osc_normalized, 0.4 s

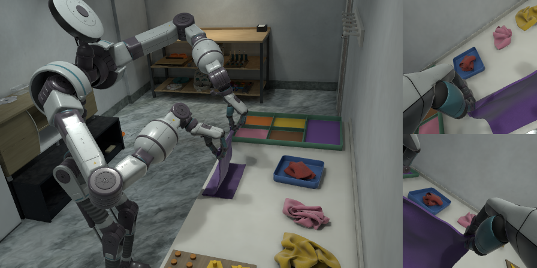R 664 -100 223, 24 -2 -97, 97 -9 24, 0, tips 20 49 153, 31 64 155, 5 61 154. L 693 147 234, -22 3 -97, -97 8 22, 0, tips 24 -58 151, 30 -67 153, 6 -61 154. Base. Camera 917 -1452 1024, -21 87 -45, 98 20 -7

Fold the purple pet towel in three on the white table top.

[0.165, -0.012, -0.182, -0.017, -0.064, -0.003, 1.00, 0.000, 0.000, 0.000, 0.000, 0.000, 0.000, 0.000, 0.000, 0.000, 0.161, -0.013, -0.184, -0.005, -0.041, -0.004, 1.00, 0.000, 0.000, 0.000, 0.000, 0.000, 0.000, 0.000, 0.000, 0.000, 0.000, 0.000, 0.000]
